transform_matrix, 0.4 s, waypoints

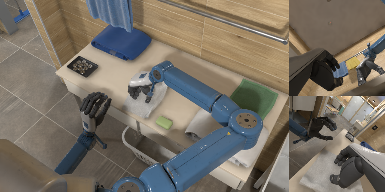R 692 -364 905, 0 0 -100, 63 77 0, 48, tips 21 32 177, 30 101 178, 6 101 178, -18 102 172, -39 105 155. L 687 -183 947, 60 -71 37, 24 -29 -93, 35, tips 21 -38 177, 30 -94 178, 6 -94 178, -18 -96 172, -39 -98 155. Camera -199 -312 2051, 62 -5 -79, -16 -98 -7
right matrix: -0.773 0.634 -0.001 0.692 0.634 0.773 -0.004 -0.364 -0.002 -0.004 -1.000 0.905; gripper: 0.048; thumb: 0.021 0.032 0.177; index: 0.030 0.101 0.178; middle: 0.006 0.101 0.178; ring: -0.018 0.102 0.172; little: -0.039 0.105 0.155
left matrix: -0.768 0.238 0.595 0.687 -0.641 -0.288 -0.712 -0.183 0.003 -0.928 0.374 0.947; gripper: 0.035; thumb: 0.021 -0.038 0.177; index: 0.030 -0.094 0.178; middle: 0.006 -0.094 0.178; ring: -0.018 -0.096 0.172; little: -0.039 -0.098 0.155

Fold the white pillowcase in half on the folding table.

right matrix: -0.773 0.634 -0.001 0.667 0.634 0.773 -0.004 -0.341 -0.002 -0.004 -1.000 0.904; index: 0.030 0.102 0.178; ring: -0.017 0.102 0.173; little: -0.039 0.104 0.155
left thumb: 0.021 -0.037 0.176; index: 0.030 -0.095 0.178; ring: -0.018 -0.095 0.172
